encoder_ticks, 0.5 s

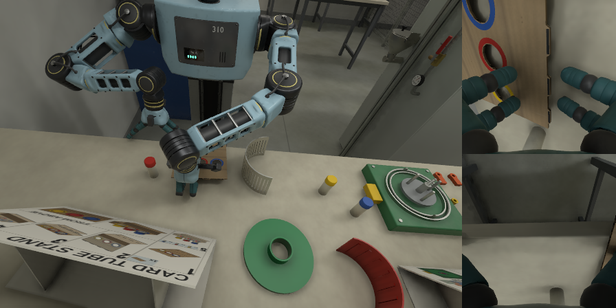R joints 41 54 -67 145 -132 102 172, 304 -157 2, 17 -4 -98, 5 100 -4, 112, tips 18 -95 113, 19 93 114, -19 92 115, -19 -94 113. L joints 81 3 -92 58 -80 95 55, 462 -12 18, -34 0 -94, 94 -1 -34, 40, tips 18 28 112, 19 -28 113, -19 -28 112, -19 28 112. Torso joints 670. Base. Camera 842 79 574, -66 4 -75, -3 100 8
2510,2662,1288,3693,551,3204,4009,112,18,-95,113,19,93,114,-19,92,115,-19,-94,113,2974,2077,997,2703,1141,3125,2668,40,18,28,112,19,-28,113,-19,-28,112,-19,28,112,670,0,0,2048

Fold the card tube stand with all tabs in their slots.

2507,2648,1276,3685,526,3221,4011,112,18,-94,113,19,96,111,-19,95,112,-19,-93,113,2973,2076,997,2701,1141,3125,2668,40,18,28,112,19,-28,113,-19,-28,112,-19,28,112,670,0,0,2048
